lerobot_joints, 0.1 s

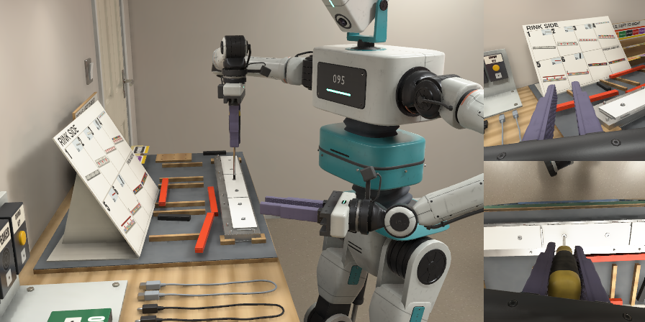R joints 92 58 -73 130 -77 104 -75, 333 -221 151, 1 0 -100, 52 85 0, 29. L joints -2 83 -34 120 -135 -27 17, 465 213 130, 69 -72 0, -72 -69 0, 24. Torso joints 397. Base. Camera 972 1128 531, -42 -86 -28, -90 44 -1
{"right_j1.pos": 92.2, "right_j2.pos": 57.7, "right_j3.pos": -73.0, "right_j4.pos": 129.6, "right_j5.pos": -77.1, "right_j6.pos": 103.8, "right_j7.pos": -74.9, "right_grip.pos": 22, "left_j1.pos": -1.8, "left_j2.pos": 82.6, "left_j3.pos": -33.7, "left_j4.pos": 119.5, "left_j5.pos": -134.5, "left_j6.pos": -26.9, "left_j7.pos": 16.6, "left_grip.pos": 19, "t1.pos": 397.1, "forward.pos": 0.0, "left.pos": 0.0, "turn_left.pos": 0.0}

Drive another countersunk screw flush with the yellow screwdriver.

{"right_j1.pos": 92.5, "right_j2.pos": 57.9, "right_j3.pos": -73.8, "right_j4.pos": 129.5, "right_j5.pos": -77.1, "right_j6.pos": 103.0, "right_j7.pos": -48.2, "right_grip.pos": 15, "left_j1.pos": -1.7, "left_j2.pos": 82.6, "left_j3.pos": -33.6, "left_j4.pos": 119.6, "left_j5.pos": -134.5, "left_j6.pos": -26.8, "left_j7.pos": 16.6, "left_grip.pos": 19, "t1.pos": 397.1, "forward.pos": 0.0, "left.pos": 0.1, "turn_left.pos": 0.0}
